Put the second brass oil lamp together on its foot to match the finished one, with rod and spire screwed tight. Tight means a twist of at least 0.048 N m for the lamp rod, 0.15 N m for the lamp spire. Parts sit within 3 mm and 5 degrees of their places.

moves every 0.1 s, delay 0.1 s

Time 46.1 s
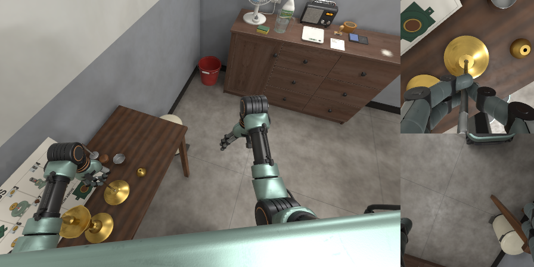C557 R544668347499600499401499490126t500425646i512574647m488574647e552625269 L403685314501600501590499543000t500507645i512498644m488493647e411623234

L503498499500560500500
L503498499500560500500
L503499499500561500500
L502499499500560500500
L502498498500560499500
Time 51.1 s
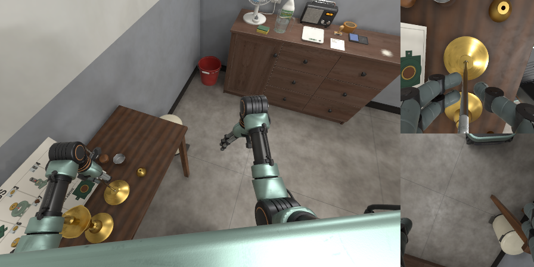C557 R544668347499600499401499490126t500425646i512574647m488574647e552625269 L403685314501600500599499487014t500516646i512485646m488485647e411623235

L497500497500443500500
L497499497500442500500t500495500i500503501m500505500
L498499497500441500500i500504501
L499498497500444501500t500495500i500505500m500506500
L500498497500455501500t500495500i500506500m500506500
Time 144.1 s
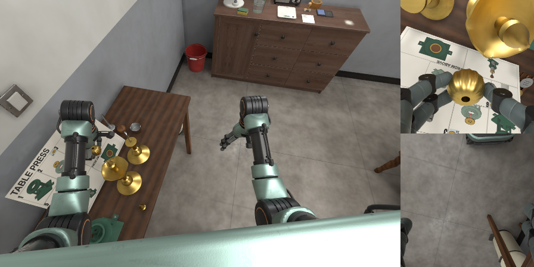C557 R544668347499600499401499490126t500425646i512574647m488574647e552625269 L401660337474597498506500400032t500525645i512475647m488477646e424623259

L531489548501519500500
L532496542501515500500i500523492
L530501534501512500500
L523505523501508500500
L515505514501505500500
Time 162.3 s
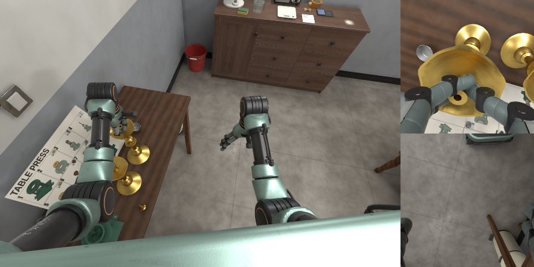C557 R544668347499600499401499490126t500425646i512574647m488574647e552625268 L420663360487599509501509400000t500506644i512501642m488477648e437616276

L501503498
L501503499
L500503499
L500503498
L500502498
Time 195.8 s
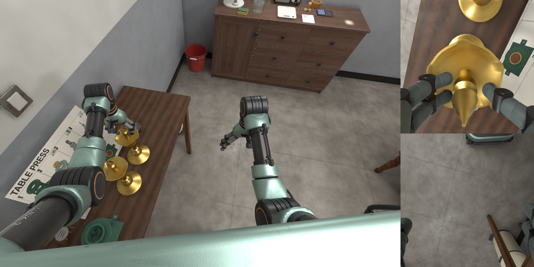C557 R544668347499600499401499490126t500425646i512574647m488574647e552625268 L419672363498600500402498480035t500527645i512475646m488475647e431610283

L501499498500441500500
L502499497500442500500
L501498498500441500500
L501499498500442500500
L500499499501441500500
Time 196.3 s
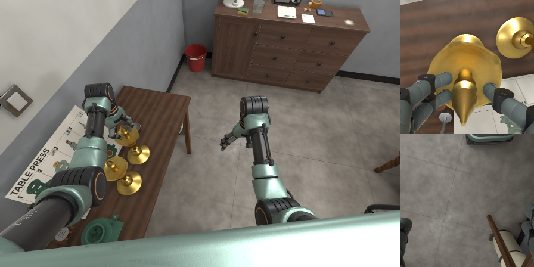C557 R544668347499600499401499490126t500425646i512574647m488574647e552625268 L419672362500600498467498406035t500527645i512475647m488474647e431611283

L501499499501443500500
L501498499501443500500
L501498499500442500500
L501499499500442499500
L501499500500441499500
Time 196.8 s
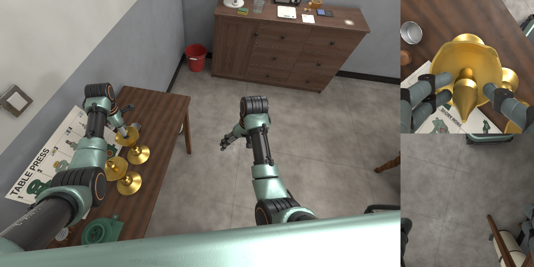C557 R544668347499600499401499490126t500425646i512574647m488574647e552625268 L419671362501600499556499417035t500527645i512475647m488474647e431611283

L501499499500443500500
L501499500500442500500
L501499499501443500500
L500498500501442500500
L500499499500441500500
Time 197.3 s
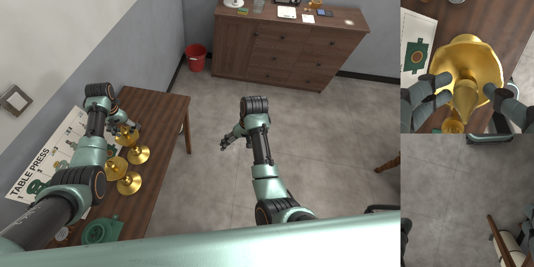C557 R544668347499600499401499490126t500425646i512574647m488574647e552625268 L420672363502600501599498516035t500527645i512475647m488474647e431610283

L500498499500442500500
L500499499500443500500
L500499500500445500500t500497501i500504500m500505500
L500499500500455500500t500489501i500511500m500512500
L500499499500468500500t500489500m500511500
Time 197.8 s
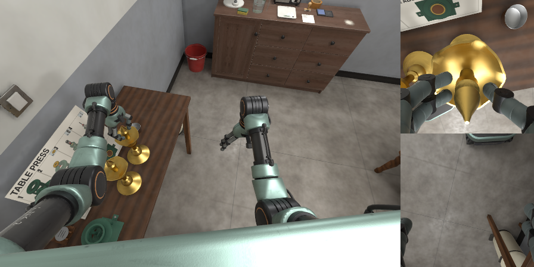C557 R544668347499600499401499490126t500425646i512574647m488574647e552625268 L420672363500600502537498593034t500527645i512475647m488475647e431610284

L500499499500484500500t500493498i500506498m500506498
L500499499500497500500t500486494i500512496m500511496
L500499499500512500500t500478490i500518493m500517493
L501498499500524500500t500477489i500518493m500517493
L501498498500540500500t500477489i500518493m500517493
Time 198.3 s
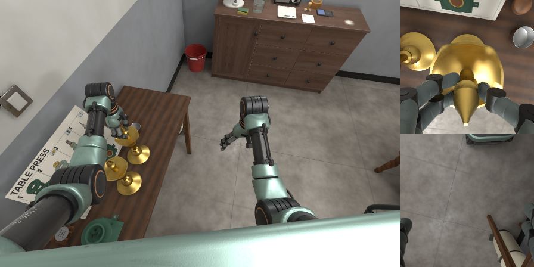C557 R544668347499600499401499490126t500425646i512574647m488574647e552625268 L420672363500600501515499599017t500518645i512484646m488485646e431610284

L501498498501552500500t500483492i500514495m500513495
L501498498501558500500t500484493i500513495m500512495
L500498498500559500500t500482492i500514495m500513495
L501498498500561501500t500480491i500516494m500515494
L501498498500561500500t500479490i500517493m500516493
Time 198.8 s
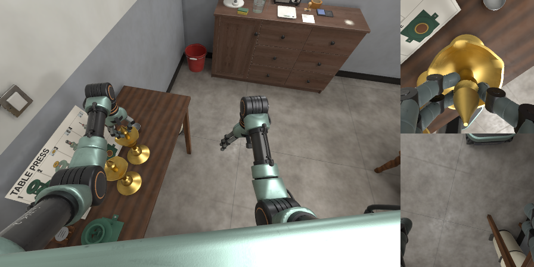C557 R544668347499600499401499490126t500425646i512574647m488574647e552625268 L420672363501600501586498551017t500518645i512484646m488485646e432610284

L501498497500561500500
L500498497500560500500
L500499497500561500500
L500499498500560500500
L500499497500561500500
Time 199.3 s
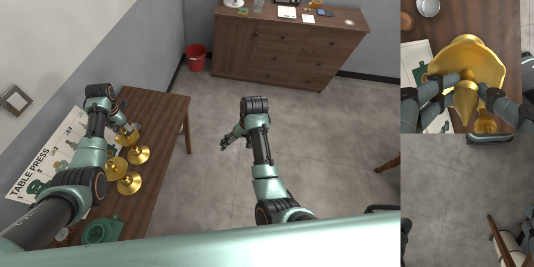C557 R544668347499600499401499490126t500425646i512574647m488574647e552625268 L419672362501600500586499449016t500518645i512484646m488485646e432611283

L500498497500561500500
L500498498499560500500
L499498498499561500500
L500498498500561500500
L500498498500561500500
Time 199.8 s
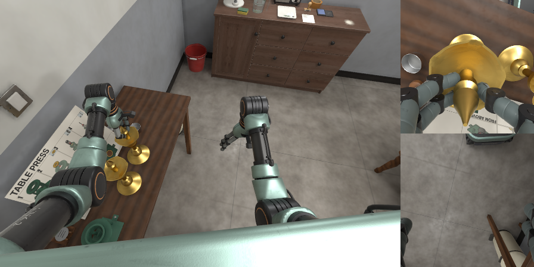C557 R544669347499600499401499490126t500425646i512574647m488574647e552625268 L419672362500600498496498400016t500517645i512484646m488485646e431610283

L500498498500560501500
L499498498500561501500
L500498498500561500500
L500498498500561500500
L500498498500561501500
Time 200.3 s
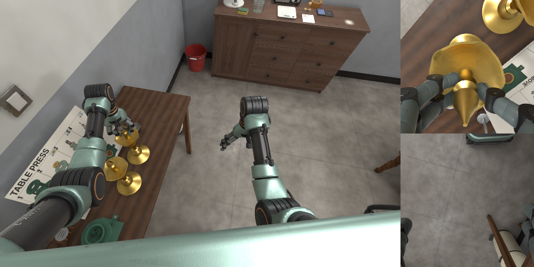C557 R544669347499600499401499490126t500425646i512574647m488574647e552625268 L419672363499600499410499456016t500517645i512484646m488485646e431610283

L500498498500560501500
L500498498499560501500
L500498498499560501500
L500498498500560500500
L500498498500557500500
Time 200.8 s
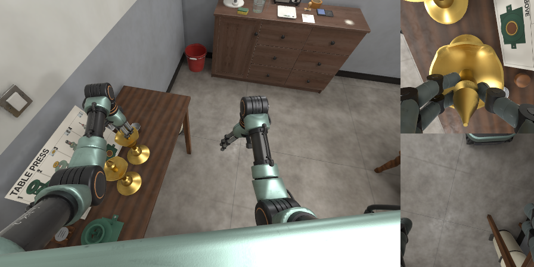C557 R544669347499600499401499490126t500425646i512574647m488574647e552625268 L419672363498600500418498558016t500518645i512484646m488485646e431610283

L500498498500537500500
L500498498500515501500
hold
Li500518492
Lt500483493i500514495m500513495
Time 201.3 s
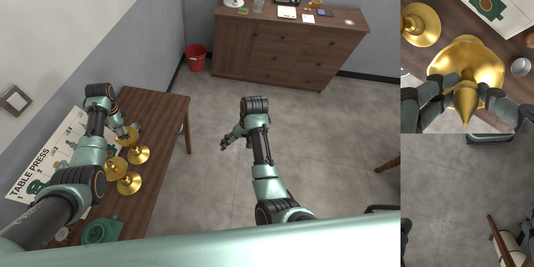C557 R544669347499600499401499490126t500425646i512574647m488574647e552625268 L419672363499600501461498592016t500518645i512484646m488485646e431610284

L499497498500498500500t500494498i500505499m500504499
L499497498501495500500t500501500i500499500m500499500
L499497498501486500500t500502500i500498500m500498500
L500498498500475500500t500503500i500497500m500497500
L500498499500461500500t500503500i500496500m500496500
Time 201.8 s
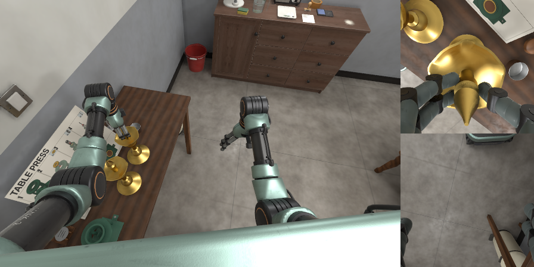C557 R544668347499600499401499490126t500425646i512574647m488574647e552625268 L419672363498600502449498586021t500521645i512482646m488482646e431610283

L500499499500449500500t500506500i500493500m500492500
L501499499500444500500m500494500
L501499498500443499500t500503500
L501498498501441500500
L500498498500441500500m500499500
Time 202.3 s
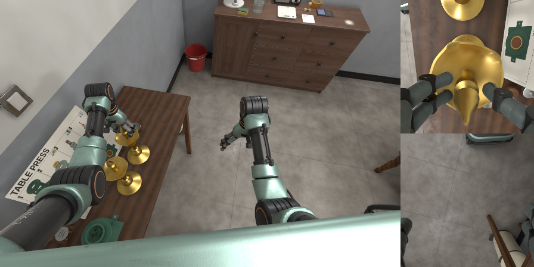C557 R544669347499600499401499490126t500425646i512574647m488574647e552625268 L419672363499600500401499511034t500527645i512475646m488475647e431610284

L500499498500442500500
L500499498500442500500
L501499498500442500500
L501498498500442500500
L501499498501442500500
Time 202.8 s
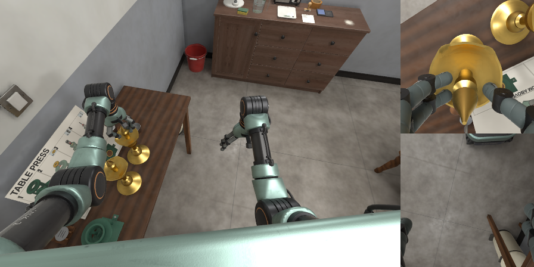C557 R544668347499600499401499490126t500425646i512574647m488574647e552625268 L419672363499600498440498420035t500527645i512475646m488475647e431610284

L501499499501443500500
L501499499500443499500
L501498499500442499500
L501499499500441500500
L502499499500441500500
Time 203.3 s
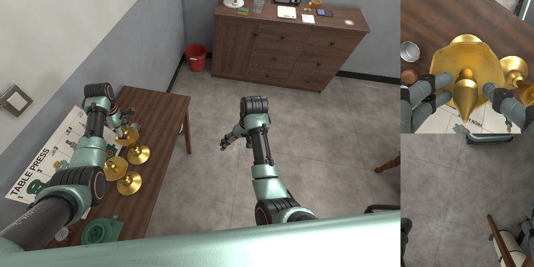C557 R544668347499600499401499490126t500425646i512574647m488574647e552625268 L419672362501600499537499407035t500527645i512475646m488475647e431610283

L502499499500441500500
L501498499500442500500
L501499499500443500500
L501499499500442500500
L500499499500442500500
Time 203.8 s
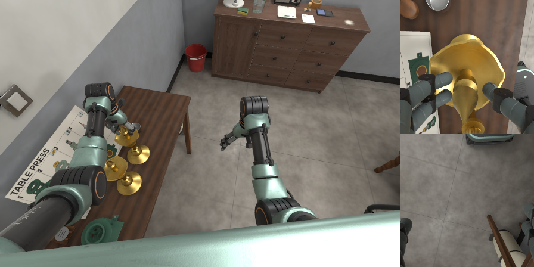C557 R544668347499600499401499490126t500425646i512574647m488574647e552625268 L420672362502600500599498485035t500527645i512475646m488475647e431610284

L500498499500441500500
L500499499501442500500
L500499499500442500500
L499499499500443500500
L499498499500444500500t500496500i500504500m500504500
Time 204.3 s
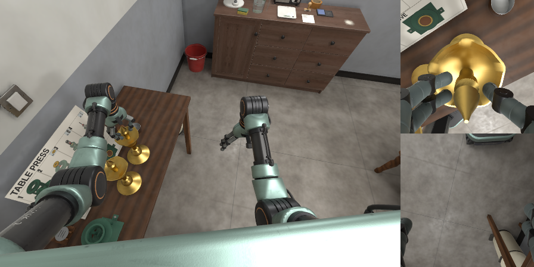C557 R544668347499600499401499490126t500425646i512574647m488574647e552625268 L420672363501600502563498578035t500527645i512475646m488475647e431610284

L499499499500454500500t500495500i500505500m500505500
L499499499500467500500m500505500
L500499499500484500500t500495500i500505500m500505500
L501499499500498500500t500495500i500505500m500505500
L501499499500512500500t500501500i500505500m500505500
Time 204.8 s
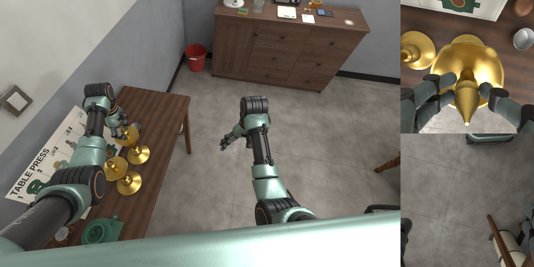C557 R544668347499600499401499490126t500425646i512574647m488574647e552625268 L419672363500600502509498600024t500521646i512481646m488481647e431610284

L501499499500524500500t500501500i500505500m500505500
L501499499500539500500t500495498i500503499m500503499
L501498499501551500500t500484494i500510496m500509496
L500498499501558500500t500476490i500516493m500515493
L500498499500560501500t500474488i500520491m500518492
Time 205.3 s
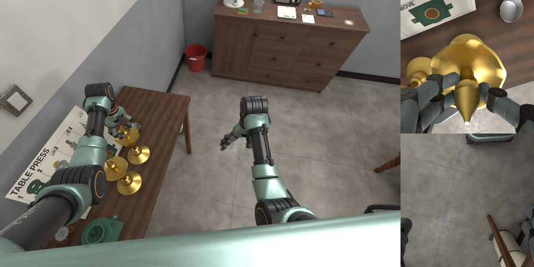C557 R544668347499600499401499490126t500425646i512574647m488574647e552625268 L420672363501600502566498575017t500519645i512484646m488485646e431610284

L500498498500559501500m500518492
L500498498500560500500
L499498498500560500500i500520491m500519492
L499498498500560500500
L499498498500546500500
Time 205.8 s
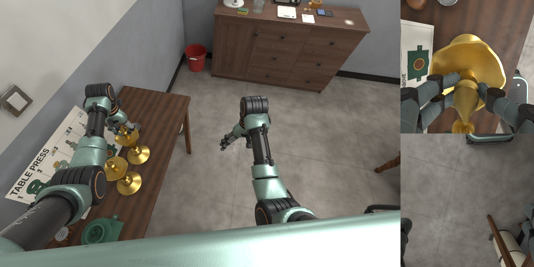C557 R544668347499600499401499490126t500425646i512574647m488574647e552625268 L419672362501600500598499480016t500518645i512484646m488486646e431610284

L500498498500523500500
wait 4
L500497498
hold
hold
L500497498501507500500
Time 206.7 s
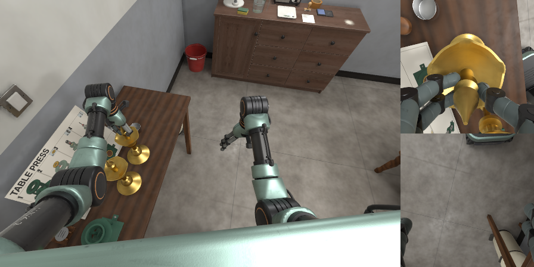C557 R544668347499600499401499490126t500425646i512574647m488574647e552625268 L419672362501600500587499452016t500518645i512484646m488486646e431610283

L500497498501516500500
L500497498500532500500
L500496498500547500500
L500496498500556500500
L500496498500557500500
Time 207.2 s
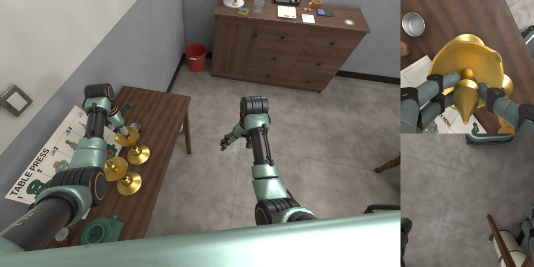C557 R544668347499600499401499490126t500425646i512574647m488574647e552625268 L419672362501600499560499420016t500518645i512484646m488486646e431611283

L500496498500557501500
L500496498500556501500
L500496498500557500500
L500496498500558500500
L500496498500558500500
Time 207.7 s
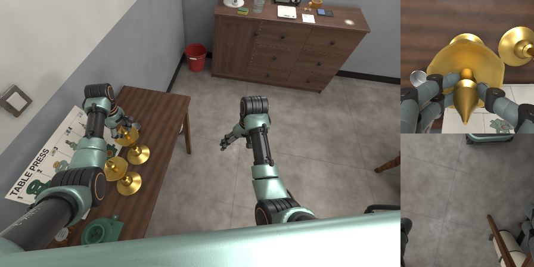C557 R544668347499600499401499490126t500425646i512574647m488574647e552625268 L419672362500600499464499407016t500517645i512484646m488485646e431611282

L500496498500557500500
L500496498500557500500
L501496498500557500500
L501496498500557501500
L501496498500557501500
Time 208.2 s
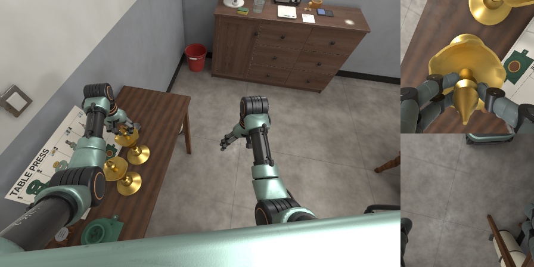C557 R544669347499600499401499490126t500425646i512574647m488574647e552625267 L419672363499600500402499482016t500517645i512484646m488485646e431610283

L501496498500558500500
L501496497500556500500
L501496497500543500500
L501497497500530501500
L501497497500522501500
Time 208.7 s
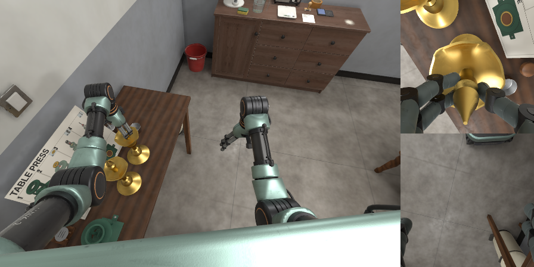C557 R544669347499600499401499490126t500425646i512574647m488574647e552625267 L419672363499600501427499569016t500518645i512484646m488486646e431610283

L501498497500492500500
hold
hold
hold
hold
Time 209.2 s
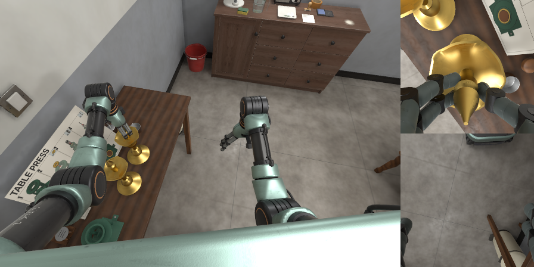C557 R544669347499600499401499490126t500425646i512574647m488574647e552625268 L419672363499600501428498570016t500518645i512484646m488486646e431610283

L500498498500502500500
L500498498500505500500
L500498498500506500500
L500498498500506500500
L500498498500506500500
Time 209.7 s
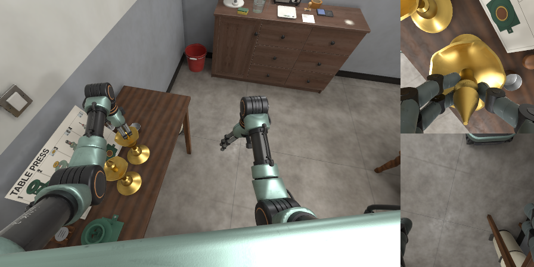C557 R544669347499600499401499490126t500425646i512574647m488574647e552625268 L419672363499600501433499575016t500518645i512484646m488486646e431610284

L501498498500506500500
L501498498500506500500
hold
L500498498501503500500
L500498498500500500500
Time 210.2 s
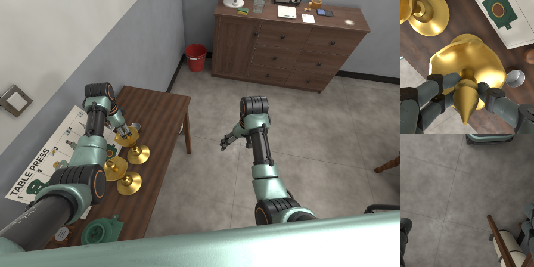C557 R544669347499600499401499490126t500425646i512574647m488574647e552625268 L420672363499600501439499580016t500518645i512484646m488486646e431610284

hold
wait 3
Lt500485494i500512496m500512496
L500497498t500497499i500502499m500502499
L500496499t500501500i500499500m500499500
L500496499t500502500i500498500m500498500
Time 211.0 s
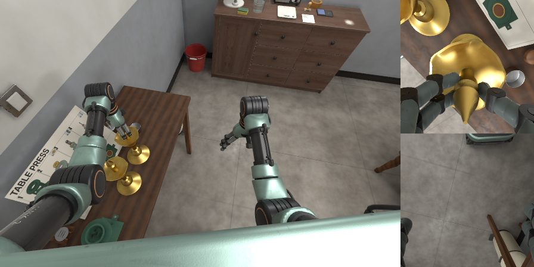C557 R544668347499600499401499490126t500425646i512574647m488574647e552625268 L419672363499600501439499579018t500519645i512483646m488485646e431610284

L500493498t500503500i500497500m500496500
L500489498t500506500i500494500m500492500
L500482498t500512500i500488500m500486500
L500474497t500504500i500496500m500493500
L501466493501500500500t500506500i500493500m500492500
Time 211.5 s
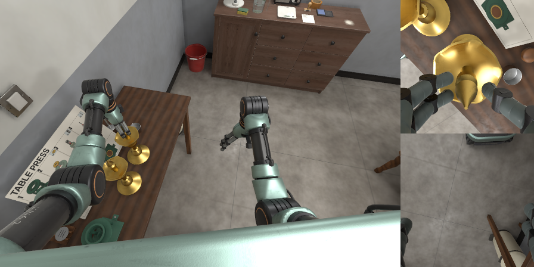C557 R544668347499600499401499490126t500425646i512574647m488574647e552625268 L419666363499600501439499580037t500528645i512474647m488474647e431610284

L503464487503500501500
L505471476506500501500t500505500i500494500m500495500
L507480465509500501500t500502500i500498500m500498500
L509486457511500502500t500505500i500495500m500496500
L510486454511500502500t500502500i500498500m500498500
